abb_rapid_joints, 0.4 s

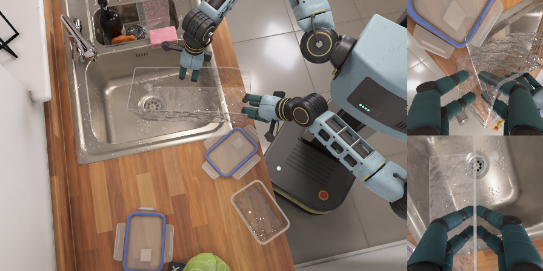R joints 55 136 -67 124 -74 63 -33, 255 -541 970, 17 -7 -98, -90 -42 -13, 0, tips 18 -6 130, 19 7 130, -19 7 130, -19 -6 130. L joints 96 -18 -92 90 -103 48 48, 261 -323 992, 3 -66 -75, 36 -69 63, 14, tips 19 12 127, 19 -18 129, -19 -6 125, -19 18 130. Torso joints 662. Camera 681 -208 1972, -27 -17 -95, -54 84 0
T_ROB_R: MoveAbsJ [55.0,136.3,-67.3,124.2,-73.8,63.5,-33.2], vmax, fine, tool0;
T_ROB_R: g_MoveTo 0.0;
T_ROB_R: Set_thumb [18.5,-6.4,130.2];
T_ROB_R: Set_index [18.6,6.7,130.4];
T_ROB_R: Set_middle [-18.6,7.0,130.5];
T_ROB_R: Set_ring [-18.6,-6.4,130.4];
T_ROB_L: MoveAbsJ [96.1,-18.1,-92.2,90.2,-102.7,47.5,47.6], vmax, fine, tool0;
T_ROB_L: g_MoveTo 13.6;
T_ROB_L: Set_thumb [18.6,12.2,127.3];
T_ROB_L: Set_index [18.6,-17.5,128.8];
T_ROB_L: Set_middle [-18.6,-6.4,125.1];
T_ROB_L: Set_ring [-18.6,18.0,129.7];
Set_torso [661.9];

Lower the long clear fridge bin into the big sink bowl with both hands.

T_ROB_R: MoveAbsJ [54.8,135.9,-67.6,123.8,-73.7,63.4,-33.5], vmax, fine, tool0;
T_ROB_R: Set_thumb [18.5,8.5,122.2];
T_ROB_R: Set_index [18.6,-18.0,114.7];
T_ROB_R: Set_middle [-18.6,-18.3,114.5];
T_ROB_R: Set_ring [-18.6,18.1,114.5];
T_ROB_L: MoveAbsJ [95.6,-17.4,-92.7,91.2,-104.2,46.1,48.3], vmax, fine, tool0;
T_ROB_L: g_MoveTo 0.0;
T_ROB_L: Set_thumb [18.6,11.5,126.9];
T_ROB_L: Set_index [18.6,-7.5,125.7];
T_ROB_L: Set_middle [-18.6,-4.4,124.1];
T_ROB_L: Set_ring [-18.6,6.1,124.7];
